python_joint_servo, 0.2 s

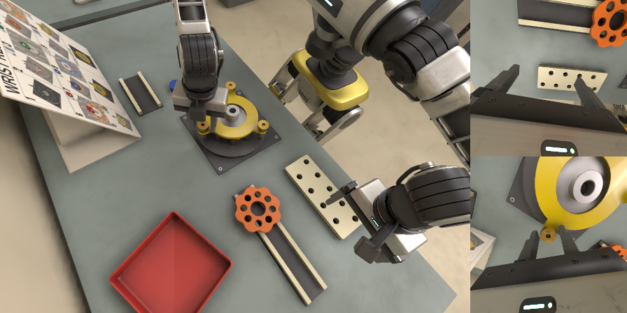R joints 102 -1 -106 77 -75 77 20, 434 72 85, 0 0 -100, -82 57 0, 40. L joints -34 70 51 125 -96 112 -160, 269 435 115, 0 0 -100, 0 -100 0, 110. Torso joints 365. Base. Camera 547 384 566, -27 -37 -89, -89 45 8
right.servo_j([1.774, -0.022, -1.854, 1.346, -1.301, 1.340, 0.342])
right.gripper.move(0.040)
left.servo_j([-0.592, 1.215, 0.892, 2.180, -1.669, 1.956, -2.795])
left.gripper.move(0.110)
torso.move(0.365)
base.move(0.000, 0.000, 0.000)

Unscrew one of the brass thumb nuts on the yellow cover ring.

right.servo_j([1.797, -0.030, -1.883, 1.347, -1.271, 1.317, 0.817])
